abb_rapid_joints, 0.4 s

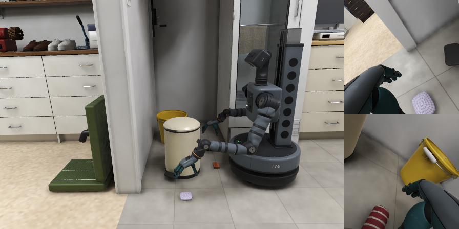R joints -37 31 16 126 12 -53 30, 316 -339 161, 9 -7 -99, 95 -29 11, 96, tips 15 -12 123, 21 106 124, 4 106 125, -13 107 122, -28 104 102. L joints 20 13 4 82 13 -66 -1, 528 264 154, 0 -2 -100, -100 -7 0, 96, tips 15 12 123, 21 -106 124, 4 -106 125, -13 -107 122, -28 -104 102. Torso joints 108. Camera 549 1454 898, 4 -95 -30, -100 -3 -3
T_ROB_R: MoveAbsJ [-36.9,31.3,15.6,126.2,11.8,-53.5,30.2], vmax, fine, tool0;
T_ROB_R: g_MoveTo 96.0;
T_ROB_R: Set_thumb [15.0,-12.0,123.1];
T_ROB_R: Set_index [21.1,105.7,124.2];
T_ROB_R: Set_middle [4.0,106.2,125.3];
T_ROB_R: Set_ring [-12.5,106.7,121.6];
T_ROB_R: Set_little [-28.2,104.4,102.2];
T_ROB_L: MoveAbsJ [20.4,13.1,3.8,82.1,13.4,-66.3,-1.1], vmax, fine, tool0;
T_ROB_L: g_MoveTo 96.0;
T_ROB_L: Set_thumb [15.1,12.0,123.1];
T_ROB_L: Set_index [21.1,-105.6,124.2];
T_ROB_L: Set_middle [4.0,-106.2,125.3];
T_ROB_L: Set_ring [-12.6,-106.9,121.5];
T_ROB_L: Set_little [-28.1,-104.4,102.2];
Set_torso [108.1];

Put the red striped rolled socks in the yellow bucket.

T_ROB_R: MoveAbsJ [-37.1,31.7,16.1,127.2,12.3,-54.3,30.4], vmax, fine, tool0;
T_ROB_L: MoveAbsJ [20.6,13.3,3.8,82.9,13.5,-67.4,-1.0], vmax, fine, tool0;
Set_torso [64.8];
